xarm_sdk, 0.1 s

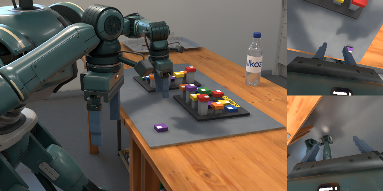R 355 -324 974, 0 0 -100, 0 -100 0, 110. L 376 234 852, 8 5 -100, 52 -85 -1, 52. Base. Camera 578 -1010 1308, -20 92 -35, 98 21 0
right.set_servo_cartesian([354.7, -324.0, 974.0, 179.9, 0.0, 0.0])
right.set_gripper_position(850)
left.set_servo_cartesian([375.8, 234.4, 851.7, -179.7, -5.3, 31.5])
left.set_gripper_position(401)
base.move(0.0, 0.0, 0.0)

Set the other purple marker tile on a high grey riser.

right.set_servo_cartesian([354.9, -324.1, 973.7, 180.0, 0.0, 0.0])
left.set_servo_cartesian([382.1, 179.5, 827.7, -179.9, -2.3, 31.5])
